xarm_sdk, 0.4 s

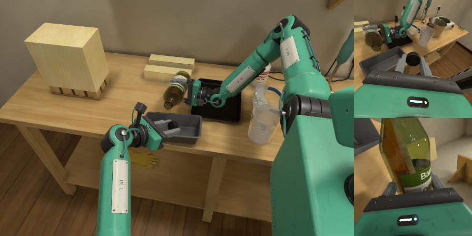R 506 -627 129, 100 -9 0, -1 -17 99, 80. L 439 -303 253, -59 -70 -41, -77 64 0, 36. Camera 313 222 893, 14 -66 -74, -98 -20 -1
right.set_servo_cartesian([505.6, -627.5, 128.9, 90.1, -9.9, 85.0])
right.set_gripper_position(622)
left.set_servo_cartesian([438.9, -302.8, 252.8, 179.7, -65.9, -129.7])
left.set_gripper_position(279)

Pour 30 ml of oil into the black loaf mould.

right.set_servo_cartesian([505.6, -627.0, 131.3, 90.1, -10.9, 85.0])
right.set_gripper_position(545)
left.set_servo_cartesian([438.5, -302.3, 253.2, 179.7, -65.9, -129.8])
left.set_gripper_position(205)
